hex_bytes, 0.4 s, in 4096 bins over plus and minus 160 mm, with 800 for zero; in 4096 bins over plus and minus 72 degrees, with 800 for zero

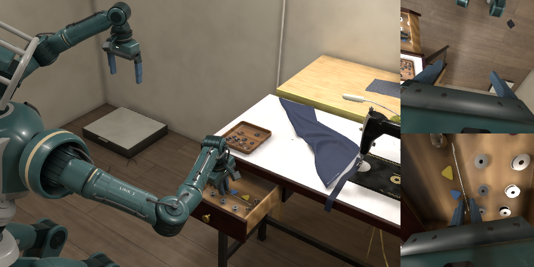R 64 1023 1245, 16 97 18, -61 24 -76, 14. L -257 701 1456, 0 100 0, -79 0 61, 110. Camera 1045, -1 54 84, 100 1 0

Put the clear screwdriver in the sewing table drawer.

80180F82D800800800BCE8007FF800800800800000
